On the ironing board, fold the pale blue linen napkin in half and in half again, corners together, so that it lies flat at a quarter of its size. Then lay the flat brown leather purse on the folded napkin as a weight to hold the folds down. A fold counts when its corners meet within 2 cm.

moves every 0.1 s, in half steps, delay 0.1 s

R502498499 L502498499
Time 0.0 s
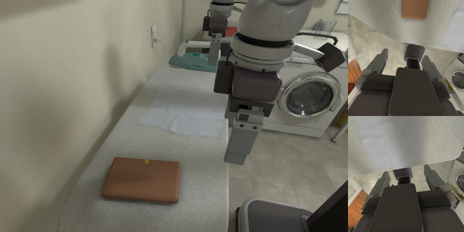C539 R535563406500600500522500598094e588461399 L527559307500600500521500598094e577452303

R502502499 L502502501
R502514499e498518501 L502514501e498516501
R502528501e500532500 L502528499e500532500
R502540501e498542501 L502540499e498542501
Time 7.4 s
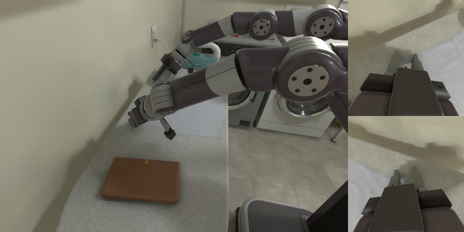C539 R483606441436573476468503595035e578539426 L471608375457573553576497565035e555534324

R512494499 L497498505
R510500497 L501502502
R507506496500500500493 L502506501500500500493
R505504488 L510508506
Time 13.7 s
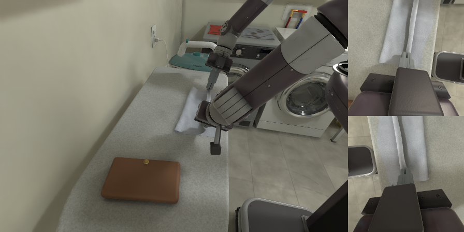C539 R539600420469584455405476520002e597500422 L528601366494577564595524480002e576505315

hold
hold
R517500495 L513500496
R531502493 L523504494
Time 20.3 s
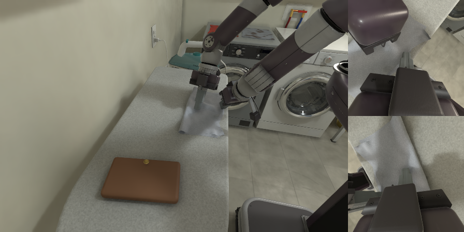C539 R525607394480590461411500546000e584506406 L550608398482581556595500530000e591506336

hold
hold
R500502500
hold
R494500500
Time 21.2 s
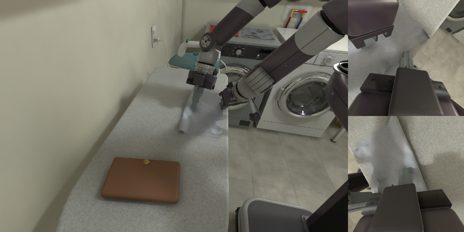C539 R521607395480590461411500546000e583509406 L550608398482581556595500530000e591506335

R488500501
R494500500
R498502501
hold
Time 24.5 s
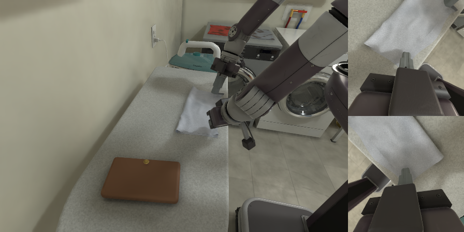C539 R545601417470591472432500573000e603496414 L535602367482581556595500530000e584499318

L504486499
R500498500
hold
hold
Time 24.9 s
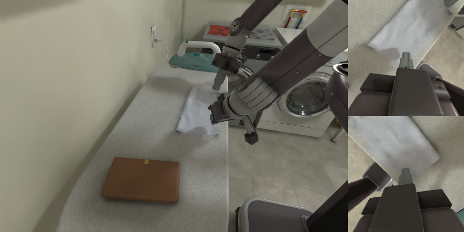C539 R544599417470591472432500573000e603495413 L535600367482581556595500530000e584498318

hold
R486478508499504502510 L505480509500496500500
R466460518495508504517 L506462523500490500510
R455458525491510505500 L512460551498478499509
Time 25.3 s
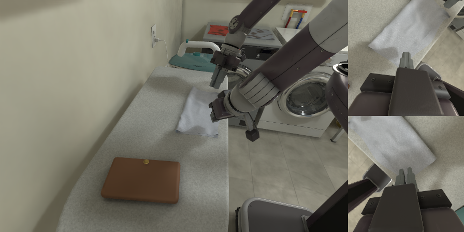C539 R541595419468590471434501575017e603494414 L536596370480581555594500534002e586495319

R448464529490510507507 L517468578496468499512
R450480528490510507500 L521482592494462500500
R459496524491510507505 L522494594496460499507
R464504518493508506500 L522502596496460499500
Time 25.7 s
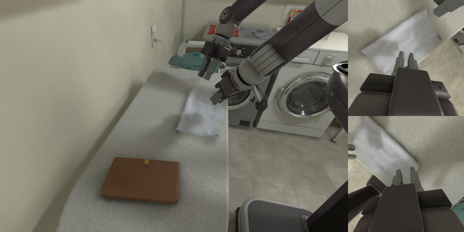C539 R530591426462587467440504580029e599497419 L539592389467583544581501559021e592491333

R467506515495508505504 L522506594496462499507
R471510514495508504500 L522510594496462499500
R475512513495506504505 L522512594496460499510
R478514512497504505500 L524516593496460499500
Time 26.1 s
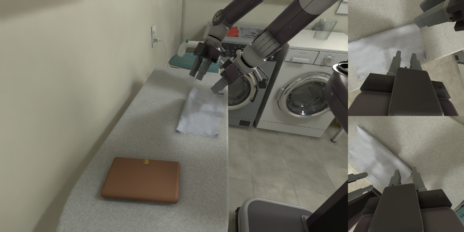C539 R523593430459584465444506583038e595503422 L544595410456585528559504580038e595493354

R484516509499504504500 L523516589496462499500
R489514505499504502500 L520512571496470499500
R492510502 L516510550498480501500
R496504499 L507506525
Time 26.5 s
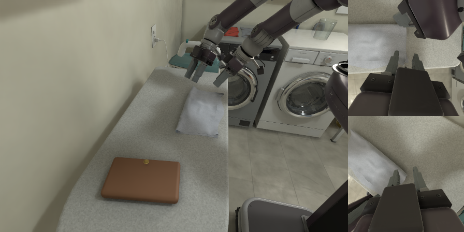C539 R520597432457583465446507584038e593507423 L548598426452587514539507592038e600508366

L502500506502498501500
hold
hold
hold
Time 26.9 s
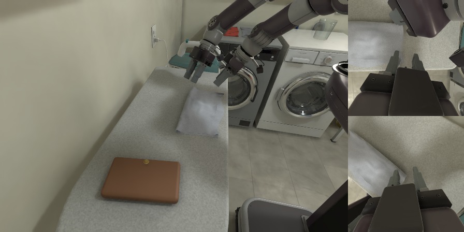C539 R520597431456583465446506584038e593508423 L548598427451586514538506592038e600509367

hold
R502518493 L500520494
R501538487 L501538487
R499538488499502502500 L499538488
R500526492 L500528492
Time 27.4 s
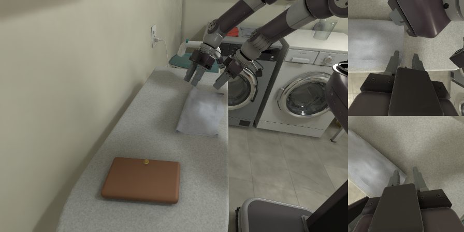C539 R519602430456583465446507584038e592512424 L548604426451586514538506592038e599512368

R503518495500500500500 L503518495500500500500
R503514497 L503514497
R503508497 L501508498
L501502498
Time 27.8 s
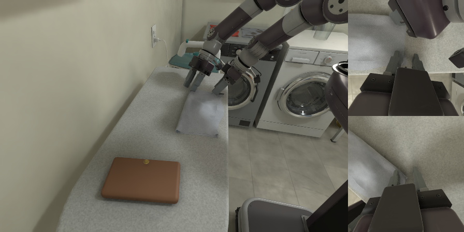C539 R519606430455582465446506584038e591514424 L548608426451586514538506592038e599514368

hold
hold
R508506490499500498493 L497506488500500500492
R512508482499500498485 L495508481500500500485
R513508480 L494508479
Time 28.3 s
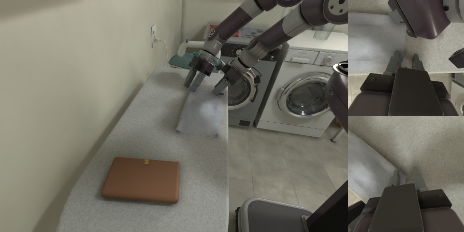C539 R519606429455582466446506584025e591513423 L548608425451586515538505592025e598513368

R513508480499500498491 L494508479496500499491
R513508480 L492508477
R510508485499500498493 L495508483498500501492
R509508487 L496508485500500500492
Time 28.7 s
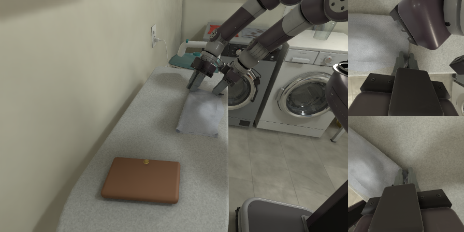C539 R521606426455582466446506584008e592512422 L547608422451586514538506592007e597512367

R506508490499500498495 L496510487
L497508488
R504506493 L497506490
R505504495 L500504492
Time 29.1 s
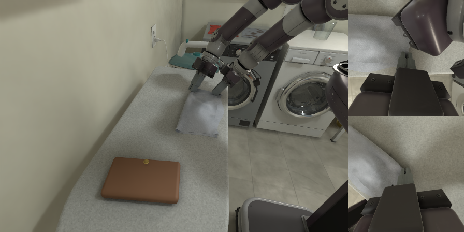C539 R522606426455582466447506584002e592512421 L546608421451586515539505592006e597511366

R503500495 L500500492
R502492491 L499492490
R501480487 L498480486
R498462478 L497462476
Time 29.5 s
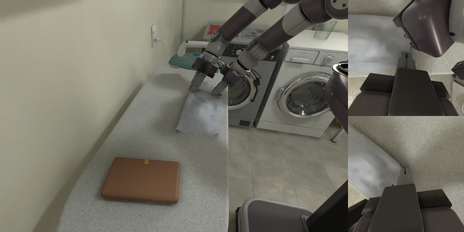C539 R522605425456583466447506584002e593510420 L546607420452586515538506592005e597509365

R496452472 L498454469498500501495
R500468477 L498470478
hold
hold
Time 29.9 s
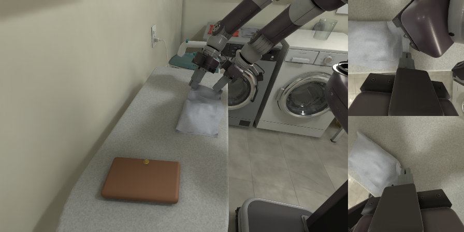C539 R521598420455583466447506584002e594505418 L545600416452586514539506592002e597503362

hold
L503498497
hold
hold
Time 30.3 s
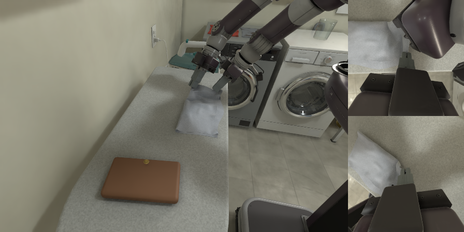C539 R521598421456583465447506584002e594505418 L545600416452586514538507592002e597503362

L501498498
hold
hold
R498482486502498499500 L499482490502498501500
R494458471508494500500 L496458476503494503500
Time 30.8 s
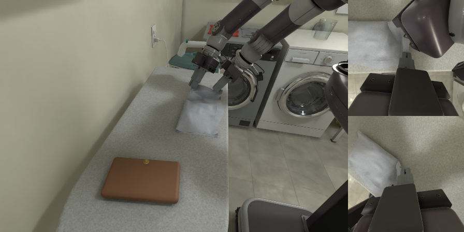C539 R521598420456583465446506584002e594504417 L545600416452586514538507592002e597502362

R491442453512490499500 L494440462504490505500
R487434439514488498500 L491432451507490509500
R485444430516486498500 L487442437507488509500
R480462420518486497500 L484460426507486509500
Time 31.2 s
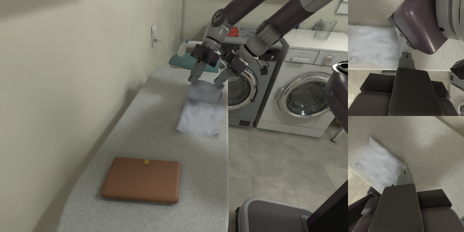C539 R518586409459586471440499580002e595494407 L543587407446583515532504595002e599490353

R480496419516488498500 L481496422507486509500
R480530420514488498500 L482530420505488509500
R484552426512490499500 L483552424504490507500
R487562429510492499500 L485562430504492505500
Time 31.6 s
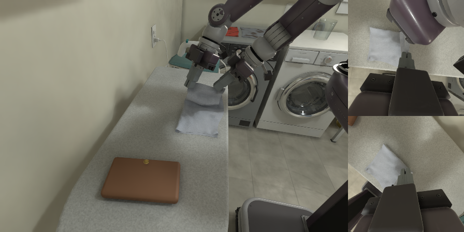C539 R514588392464590478433491574002e590497397 L538589390440579513523501597002e596488348

R490556443509492502500 L490556441504494505500
R492544457507494502500 L494544456503494503500
R497526474 L499526473
R502510491e495506495 Le498512494
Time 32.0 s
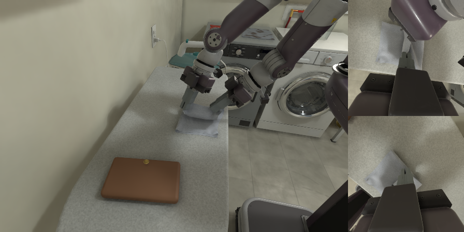C539 R511599380465592482429487570002e586503391 L536600379437577512518500598002e592494348

hold
hold
hold
R498502484 L496502485
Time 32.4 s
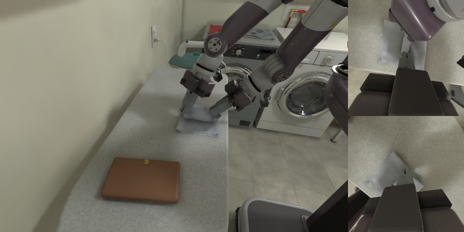C539 R511600380464592481430487570002e585503391 L536601378437577512518500598002e593494347

R494506471 L492506471
R493506469 L493506469
R496504472500500500518 L497504474501500502518
R506504478495500495500 L499504473496500501500
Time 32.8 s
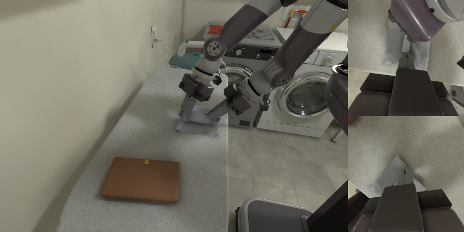C539 R510601374465592482430487570002e584505387 L534602373437577512518500598004e591495344

R512502476489500491533 L500502469494500502521
R513500463486500485500 L496500455492500502500
R508500448485498483500 L492500442490498503500
R499502444486500487500 L494504440492498502500
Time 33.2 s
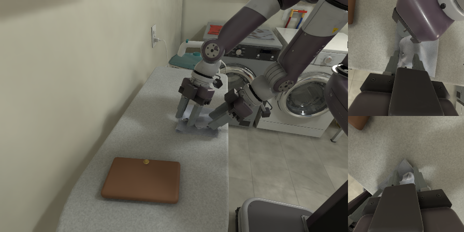C539 R512602367473593474429499570040e582507385 L533603365436576509518504598039e589494340

R495506452489500489500 L494506450494500502500
R495508468492500494500 L497512466
R498512484 L498516484
R500512494 L501512496498500501500
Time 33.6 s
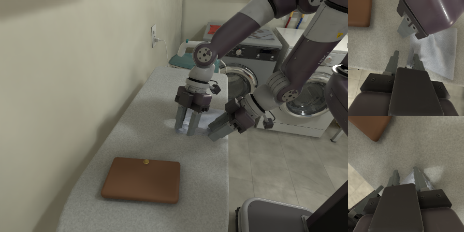C539 R510604358479592468429508570040e579512383 L532605355436576506518508598039e586495338

L503506497
R502486499 L501486498
R501468498 L501468498
R503456497 L504458499
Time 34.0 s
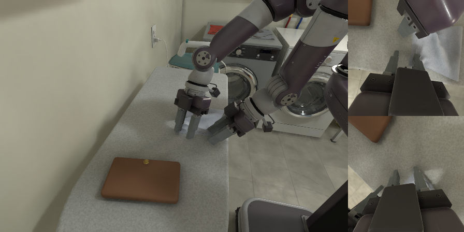C539 R510603358479592467429508570040e580511383 L532604355435576505518509598039e587493337

R504454499 L502456499
R502470499 L500470500
R500490500
L500498500
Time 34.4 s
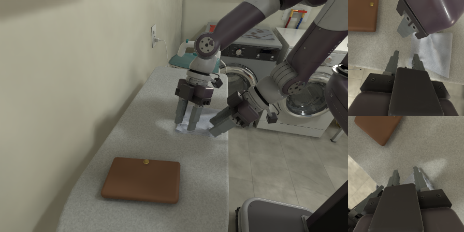C539 R511596358479592467429508570040e581507383 L532597355436576505518509598039e589489335

hold
R504498505500500500487 L503498503500502500488
R507498525498498507500 L500500523501516498500
R509500547494498514484 L498500546504532493482
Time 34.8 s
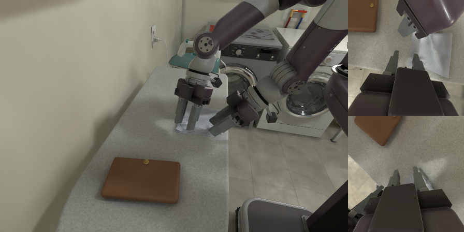C539 R510596359478592467429508570027e582506385 L532597356436577507521508597027e589489334

R511502563491498519500 L499500563506542490500
R513502569491496519489 L498500569506546490489
R513500561492496517500 L500500560506542490500
R509500547494498514500 L500498546504534493500
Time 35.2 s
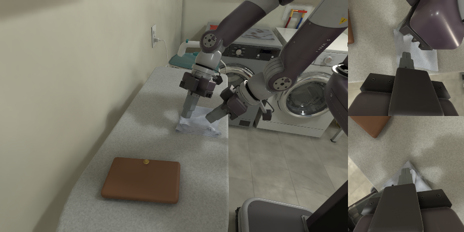C539 R512597373467586460426503568000e586504394 L531598370447580528550503587000e587491332

R506500528498500509500 L501498525503522497500
L502498508502508499500
hold
L502498499
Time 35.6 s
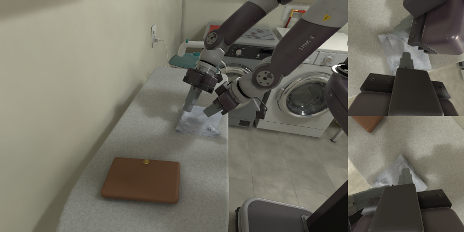C539 R513597378462583459426500567000e588505396 L531598374453581536560500580000e587492332

R503500497 L503500497
R505512482 L510512483
R505524467498498501500 L514526469
R505526472 L511528474
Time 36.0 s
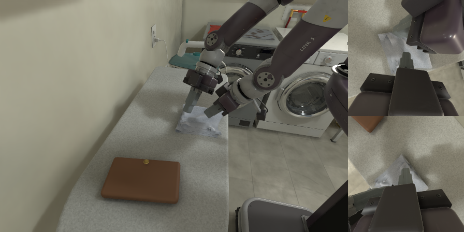C539 R514599375463583459426500567000e587506395 L532600372453581536560500580000e586493331

R503524482 L508526485
R504526493 L504526493
R504524499 L501524498
R502514499 L502514499
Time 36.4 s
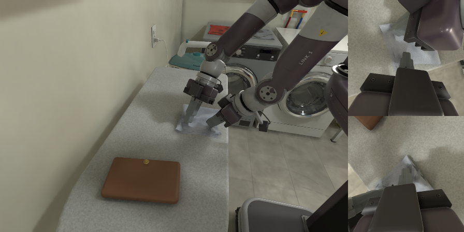C539 R514605372463583458426501567000e586511394 L533607369453581536561500580000e584497332

hold
L502504499
hold
hold
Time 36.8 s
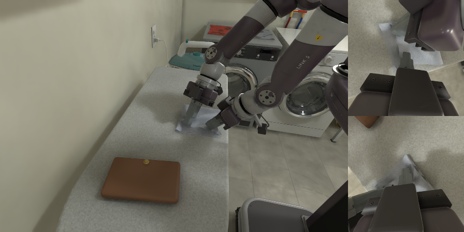C539 R514606372462583458426500567000e586511394 L533607369453580536560500580000e583497332

R501502498 L505502496
R503502495 L509500493
R504500491 L513500488
R504500484 L519502484
R503502482 L518502483
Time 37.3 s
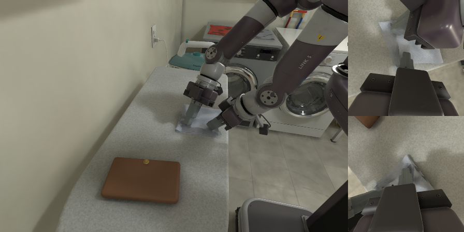C539 R514606371463583458426500567000e586511393 L534607367453580536560500580000e584496331

R504500484 L518502483
hold
R501502496 L507502496
hold
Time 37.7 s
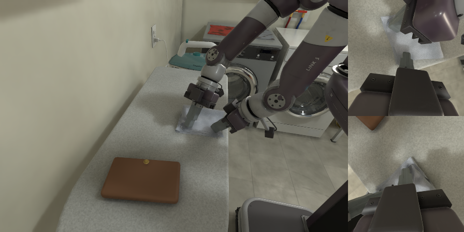C539 R514606368463583458426500567000e586511392 L537607365452580536560500580000e585496330

hold
R498500494 L502502491
R495500489 L501502487
L501500489
R498496494 L502498493
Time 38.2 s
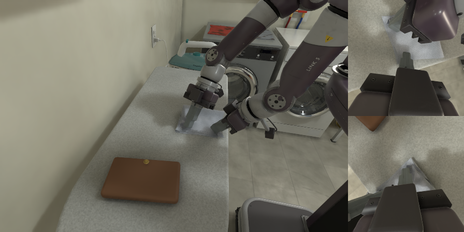C539 R514606367463583458426501567000e585511391 L536607364453580536561500580000e584496329

R501486498 L503488497
R501474498 L503476497
R502464499 L502466499
R502462499 L502462499
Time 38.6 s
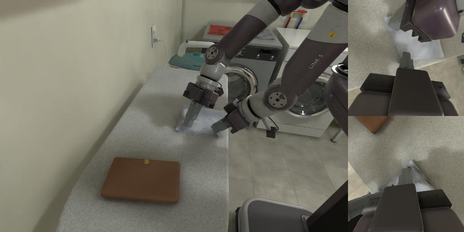C539 R513602367463583458426501567000e587507391 L536604363453581536560500580000e587492328

R502476499 L502476499
L500492500
hold
hold
